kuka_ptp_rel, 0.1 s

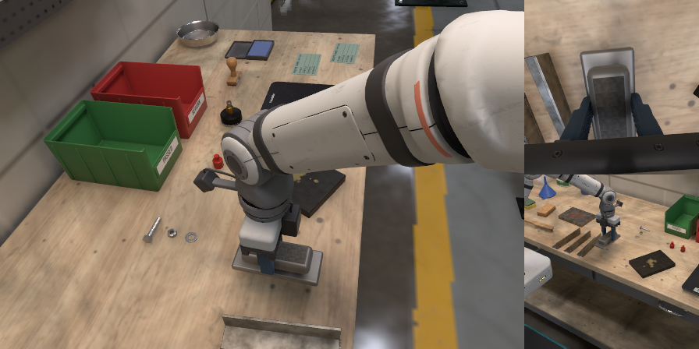R joints -57 25 104 0 51 -32, 345 429 86, 0 0 -100, 100 -3 0, 44. Torso joints 495. Camera 41 330 590, 66 22 -71, 24 -97 -8

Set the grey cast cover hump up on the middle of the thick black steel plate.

PTP_REL {A1 1.08, A2 0.83, A3 -1.39, A4 0.09, A5 0.61, A6 -0.14}
GRIP(33.8)
